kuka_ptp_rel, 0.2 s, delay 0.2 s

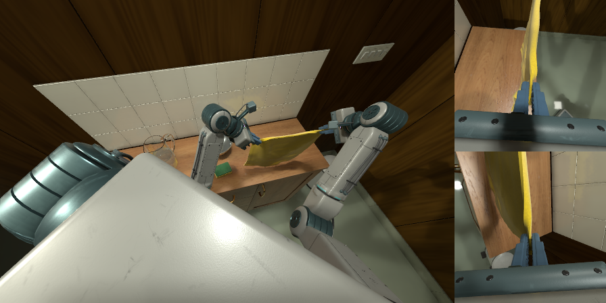R joints 33 -13 102 10 -108 -124, 664 -76 1138, 40 39 -83, 60 57 56, 6. L joints 10 -2 137 31 -109 -26, 479 127 1137, 49 -52 -70, -72 -69 0, 5. Torso joints 895. Camera 115 38 1594, 48 29 -83, 52 -85 0

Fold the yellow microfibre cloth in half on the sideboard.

R: GRIP(4.7)
L: GRIP(4.5)
